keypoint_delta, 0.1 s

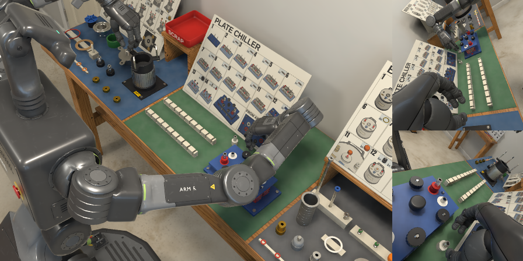R 197 1034 849, 0 100 0, -87 0 50, 34, tips 15 22 124, 24 71 125, 7 71 125, -10 40 66, -21 39 60. L -217 839 1112, 0 100 0, -87 0 49, 14, tips 15 -32 124, 24 -61 126, 6 -61 125, -10 -40 66, -21 -39 59. Base. Camera 1103, 0 75 67, 100 0 0

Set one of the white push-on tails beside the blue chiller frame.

R500501500497499503505499499t500499500m500500500r500500500l500500500 L500500500t500500500i500500500m500501500r500500500l500500500
